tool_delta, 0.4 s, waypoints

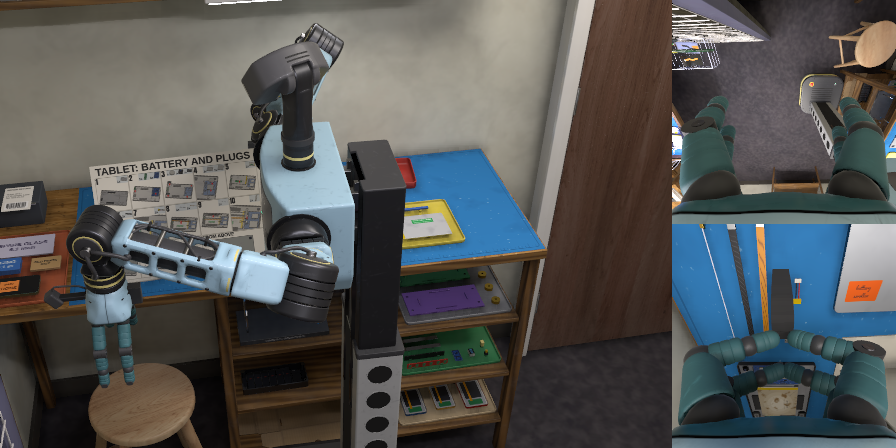R -186 1300 2014, -3 100 0, 18 1 -98, 6, tips 19 -11 108, 19 11 109, -19 5 107, -19 -5 107. L -336 939 961, 0 100 0, -16 0 99, 112, tips 19 66 131, 19 -66 131, -19 -66 131, -19 66 131. Base. Camera 2227, 0 59 81, 100 -1 0

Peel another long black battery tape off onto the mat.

R512500521500499500494t500507495i500488491m500492494r500507494 L500500500 B500500500
